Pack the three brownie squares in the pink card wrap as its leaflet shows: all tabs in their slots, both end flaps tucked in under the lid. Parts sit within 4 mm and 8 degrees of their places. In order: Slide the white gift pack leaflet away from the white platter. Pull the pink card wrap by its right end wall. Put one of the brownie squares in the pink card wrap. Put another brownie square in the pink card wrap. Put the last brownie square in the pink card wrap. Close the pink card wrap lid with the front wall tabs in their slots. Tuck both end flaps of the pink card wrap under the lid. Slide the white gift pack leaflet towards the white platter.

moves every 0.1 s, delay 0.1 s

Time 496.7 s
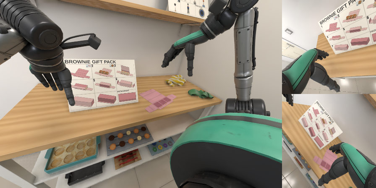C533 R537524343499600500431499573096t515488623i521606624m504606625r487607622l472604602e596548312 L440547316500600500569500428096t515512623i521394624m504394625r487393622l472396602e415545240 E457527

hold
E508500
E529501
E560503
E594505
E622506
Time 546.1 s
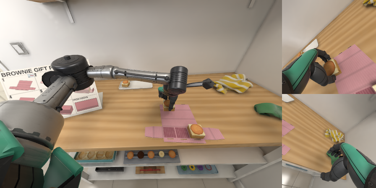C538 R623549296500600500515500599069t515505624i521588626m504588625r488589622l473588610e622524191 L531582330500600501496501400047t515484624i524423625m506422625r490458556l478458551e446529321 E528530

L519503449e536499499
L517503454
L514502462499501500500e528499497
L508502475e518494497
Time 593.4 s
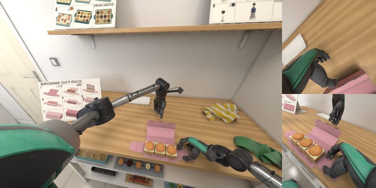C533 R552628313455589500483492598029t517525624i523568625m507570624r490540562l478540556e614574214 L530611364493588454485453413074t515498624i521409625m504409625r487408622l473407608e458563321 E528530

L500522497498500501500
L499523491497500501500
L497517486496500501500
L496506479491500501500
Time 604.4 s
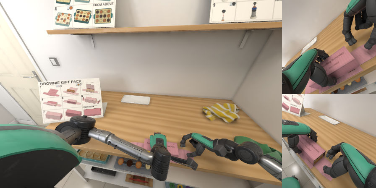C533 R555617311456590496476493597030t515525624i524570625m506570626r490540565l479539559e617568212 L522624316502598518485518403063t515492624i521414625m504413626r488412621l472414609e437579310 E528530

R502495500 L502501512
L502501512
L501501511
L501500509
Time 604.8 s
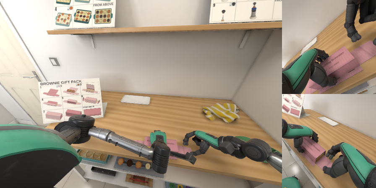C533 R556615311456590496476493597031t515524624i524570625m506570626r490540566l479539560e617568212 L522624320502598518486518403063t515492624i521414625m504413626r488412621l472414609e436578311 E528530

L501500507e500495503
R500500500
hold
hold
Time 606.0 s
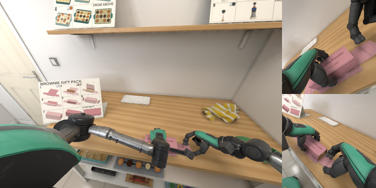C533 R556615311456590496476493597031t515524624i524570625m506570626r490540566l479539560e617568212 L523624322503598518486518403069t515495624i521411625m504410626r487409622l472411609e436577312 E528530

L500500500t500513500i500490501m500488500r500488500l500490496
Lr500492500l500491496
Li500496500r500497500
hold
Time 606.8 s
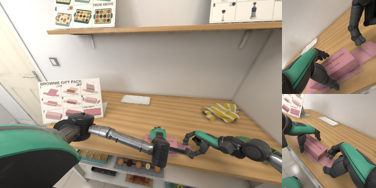C533 R556615311456590496476493597031t515524624i524570625m506570626r490540566l479539560e617568212 L523620322503598518486518403096t515509624i521399626m504398626r487397622l472398604e436576312 E528530

L500471500
L500473500
L500477500
L500486500
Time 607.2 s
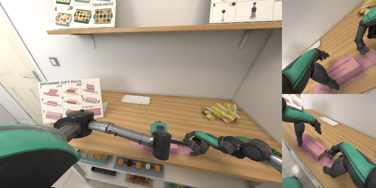C533 R556615311456590496476493597031t515524624i524570625m506570626r490540566l479539560e617568212 L523610322503598518486518403096t515509624i521399626m504398626r487397622l472398604e436574313 E528530

L500495500
hold
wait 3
L500499499
hold
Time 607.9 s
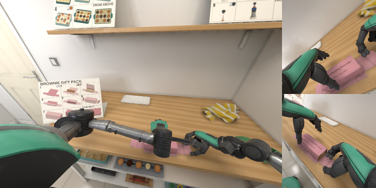C533 R556615311456590496476493597031t515524624i524570625m506570626r490540566l479539560e617568212 L523608322503598518486518403096t515509624i521398626m504398626r487397622l472398604e437573314 E528530

L500499499
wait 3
Rt500496501i500504501m500502500r500500501
Rt500486502i500512502m500510501r500498512l501499503
Rt500478501i499526501m499520502r498509537l501499523
Rt500471498i498527499m498525501r496541554l498521545
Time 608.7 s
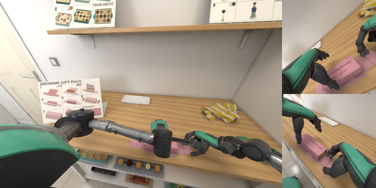C533 R556615311456590496476493597045t515516626i524578627m506575626r490538572l479538562e617568212 L523607322503598518486518403096t515509624i521398626m504398626r487397622l472398604e437573314 E528530

Rt500477497i498523496m498526498r496559544l491555542
Ri498512497m499518498r498552520l492560522
Rt500493498r502528502l494546499
Rr502513498l500518494
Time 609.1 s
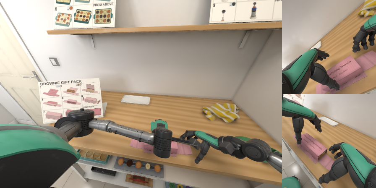C533 R556615311456590496476493597096t515490624i521605624m504604626r486595624l472591608e617568212 L523607322503598518486518403096t515509624i521398626m504398626r487397622l472398604e437573314 E528530

Rr501509498l501507497
R500500500499501500500t500508502i500493502m500498500r500500499l501500500 L498500500499498500500t500497501m500502500r500502500l500502501
R503499501496507501500t500514502i500487502m500492500r500492499l500495503 L492501501497493498500t500491501i500506500m500508500r500508500l500506503e496499500
R505499502493513501500t500517502i500485501m500489500r500488500l500494503 L485502503494487496500t500488500i500509500m500511500r500512500l500509504e491500498
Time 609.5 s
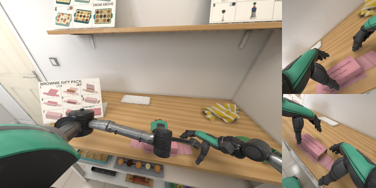C533 R556615311456590496478494597096t515492624i521602625m504605626r488603622l472602604e617567212 L522608322503599517488517402094t515507624i521399626m504399626r487398622l472399604e436573314 E528530

R506499503492516501500t500512500i500489500m500489500r500488500l500492504 L482503504493483495500i500510500m500511500r500512500l500508504e489502496
R505499503492516501500t500510500i500491500m500489500r500488500l501491503 L482503504492483494500t500493499i500509499m500512500r500512500l500509503
R505499503492516501500t500511500i500489500m500488500r500488500l501492503 L481503504492483494500t500491500i500510500m500512500r500512500l500510502
R506499503492516501500t500513500i500489500m500488500r500488500l500490501 L481503504493483495500t500487500i500510500m500512500r500512500l500512500
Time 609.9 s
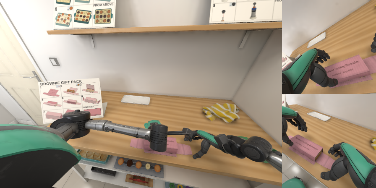C533 R559615312453588496501506600065t515508625i521587626m504591626r488587622l472591608e617567213 L515609323508599508513507401068t515495624i521412626m504413626r487413622l473412610e431575312 E528530

R506499503491516500500t500511500i500490500m500488500r500488500l500488500 L481503504493483495500t500488500i500512500m500512500r500512500
R506499503491517500500t500509500i500489500m500488500r500488500l500489500 L482503504492483495500t500490500i500511500m500513500r500512500l500503498
R505499503492517501500t500509500i500487500m500488500r500488500l500490500 L481503504492483495500t500491500i500512500m500513500r500512500l500505499
R505500502492516501500t500510500i500486500m500487500r500488500l500488500 L481503504493483495500t500491500i500513500m500512500r500512500l500511500
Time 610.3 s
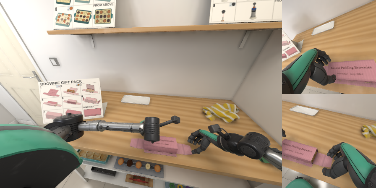C533 R561614314451587496526518595038t515521625i521573626m504575626r488572622l473578609e617567215 L507610324515599499537494407039t515482625i521425626m504429626r487429622l473421609e425576308 E528530

R505500502492516501500t500510500i500493500m499488500r500495500l500489500e499498509 L481503504493483495500t500490500i500512500m500506500r500505500l500512500
R504501502491516501500t500504499i500495499m499494499r500495500l500494500 L481503504492484495500t500490500i500507500m500504500r500504500l500510500
R505501502491516501500t500502499l500495500 L481503504492483495500t500496499i500504499m500503499e483494494
R505502502491516501500t500506498i500495499m500498499 L481504503493483495500t501485495i499510497m500506498
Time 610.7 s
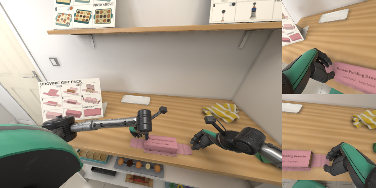C533 R563614315449586498547530583017t515531624i521562625m504563625r488563622l472566609e616567219 L499612326524597493558480421017t515470625i521438626m504438626r487437622l473435609e418574305 E528530

R504502502492516500500t500501500i500499500m500498500 L482504503493483495500t500498500i500501500m500501500
R504502502492516500500t500504499i500498499m500499500 L482505503492483494500t500492498i500504499m500502499
R504502502492516501500t501513496i500493498m501496499 L482506503492483494500t499506502i500495501m500498501
R504502502491516501500t500501500i500499500m501500500 L482507503493484495500t500503501
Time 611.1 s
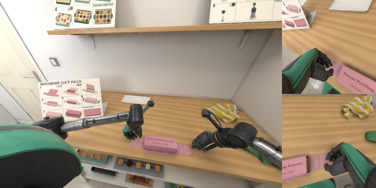C533 R565616316447585500565540565011t515534623i521559624m504562625r488562622l472563609e614568223 L492614327535593491573467441006t515463623i521443625m504441625r487438622l473436609e410572301 E528530

R503503502491515501500t501507498i500497499m500498499 L483507503493484495500m500498501
R503503502492516501500t499492503i500506502m500501501 L483508503492483495500m500499500
R503504501492516501500 L483510503492483495500
R503504501491516501500m500501501 L483511503493483495500
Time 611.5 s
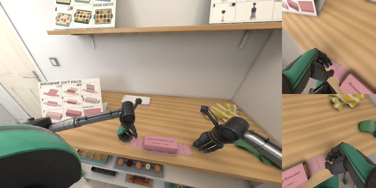C533 R566617316446584502575547545004t516540622i521557624m504560624r488562622l472563609e612569227 L486617327543590490581456461013t515467624i521439625m504439625r487438622l473436609e405570298 E528530

R503504501491516500500 L484511502493483495500e484484493
R503504501492516500500 L485509502493485495500e486483494
R503505501492516501500 L491505501496491497500
R503505501491516501500
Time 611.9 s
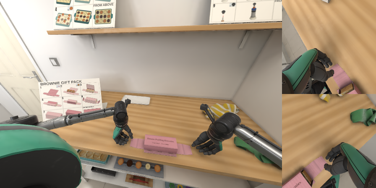C533 R568619317446584505583553516013t514533624i521561626m504561625r488562622l472563609e609570233 L479621329553584493584446489013t515467624i521439625m504439625r487438622l473436609e398563294 E528530

R502506501491516501500 L500500500
R502505501492515501500e494500511 L500500500500500500500
R502503501495509500500
R500501500
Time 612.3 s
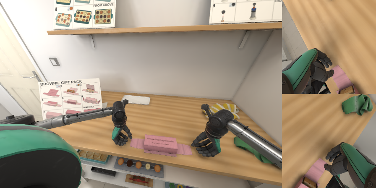C533 R569621318446584507583555491013t514533624i521561626m504561625r488562622l472563609e606571238 L479622328554584493584446490013t515467624i521439625m504439625r487438622l473436609e398563294 E528530

R500500499500500500500
hold
R500501500t501503500i500496500m500497500r500497500l500497500 L500501500t500498500i500502500m500503500r500503500l500503500
R498507501500500498500t501506500i500494500m500495500r500495500l500495500 L501506500500501502500t500496500i500504500m500505500r500506500l500505500
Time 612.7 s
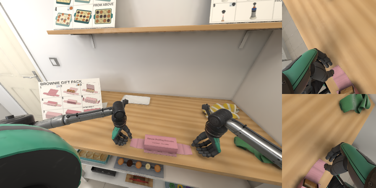C533 R569621317446584507583555490013t514533624i521561626m504561625r488562622l472563609e606571238 L479621329553584493584446490013t515467624i521439625m504439625r487438622l473436609e398563295 E528530

R497513501500500496500i500494500m500495500r500495500l500495500 L502512499500501503500t500496500m500505500
R497514501500499497500t500505500i500493500m500495500r500495500l500494500 L502513499501501503500t500496500i500504500m500505500r500506500l500505500
R498513500499499498500t500505500i500494500m500495500r500495500l500494500 L501510499501501502500t500496500i500504500m500505500r500506500l500505500
R499511500t500504500m500495500r500495500 L501509499t500496500i500504500m500505500l500505500
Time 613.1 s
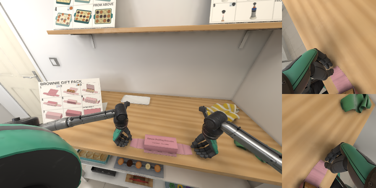C533 R568626318449586506585551490000t515539625i521554626m504555625r488556622l472557609e604572239 L479626328550586493585449488004t515463624i521443625m504445625r487445622l473442609e400567295 E528530

R499508500t500504498i500495498m500498499r500496500 L501508499t500496500i500505500l500504500
R499505500t500506498m500499499 L501505499t500496500i500504500
Rt500506498m500499499 Lt500497499i500499500m500501500
R499502500500500500500 Lt500494498i501500500m500501500
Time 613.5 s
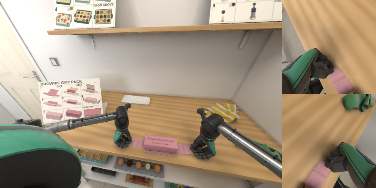C533 R568629318450586506586550490000t514539625i521548625m504551624r488551622l472553609e603573239 L479628329550586494586450488000t515461625i520450625m504450625r487449622l473447609e401568295 E528530

Rm500500501
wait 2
R500502500 L500502501
Rt502509498i500499500 L501501501t501491497i499501499m500501499
R497501500t502510497i500499499 L504501501t501489496i499502499
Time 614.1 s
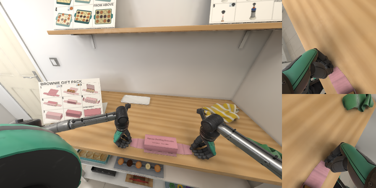C533 R568629318450586506586550490000t514539625i521548625m504550625r488551622l472553609e603573239 L479628329550586493586450488000t515460624i521451624m504451625r487449622l473447609e401568295 E528530

R494501501 L507500500
R494502501
Rt502511496i499495498m500499499r500496500l500497500 L503501499i500504499
Rt502510497i500496498l500496500
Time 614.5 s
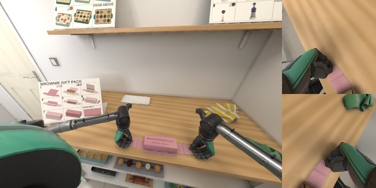C533 R567629318450587506586550490000t514541625i521548625m504551625r488550622l472553609e603573239 L481628329550587494586450488000t514458624i521449625m504451624r487449622l473447609e402569295 E528530

hold
hold
hold
Rm500499500
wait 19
R497501500
hold
R496499500 L503499500
R496497500 L503497500
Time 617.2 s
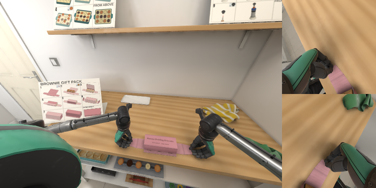C533 R567629318450587506586550490000t514541625i522548625m504551625r488547622l472549609e603573240 L481628329550587493586450488000t514458624i521449625m504451624r487449622l473447609e402569295 E528530

R497496501500500501500t502509497 L503496500t501494498i500503499m500502500r500504500l500504500
R497495501501500502500 L502495499500500498500
R497494500501500503500 L502495499499500497500
R497495500501500503500 L503495499499500497500
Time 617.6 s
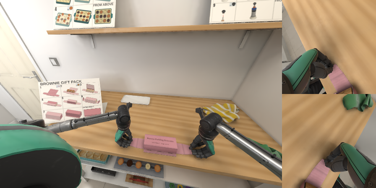C533 R566627318449586506585551490000t514541625i522548625m504554626r488547622l472549609e603573239 L481626328551586493585449489000t515457623i521446626m504451625r487452622l473450609e402568295 E528530

R496496500500500503500 L504495499500500497500
R495497501500500503500 L504496499500501497500
R496498501
hold
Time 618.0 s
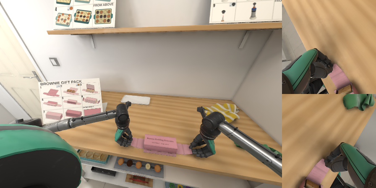C533 R566626318447584506584554490000t514541625i522548625m504555627r488547622l472549609e603573239 L482625328553584493584446489000t515456623i522444627m504451625r487453622l473451609e401567295 E528530

hold
hold
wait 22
R495496500501500502500 L504496499500500498500
R494492501501500503500 L505492499499500497500
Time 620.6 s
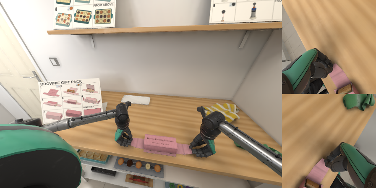C533 R565625318446584506583554491000t514541625i522548625m504555627r488547622l472549609e604573239 L482624328554584493583446489000t515456623i522444627m504451625r487453622l473451609e401567295 E528530

R493492501 L506492499
R492494501 L507494499
R492496501500500499500t502507498i499499499r500504500l500504500 L508496498500501501500t500495499m501501499r500497500l500496500
R493497501499500497500t502508498 L509497498500501502500t501494498i499508497
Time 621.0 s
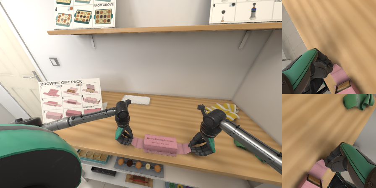C533 R564622318445584507583555491000t514541625i522548625m504550624r488548622l472550609e603572240 L484621328554584493583446489000t515456623i522445626m504451625r487452622l473450609e402568296 E528530

R495498501 L508498498t501493498r500497500
L506500499500500500500m500502499
hold
Rt502508498
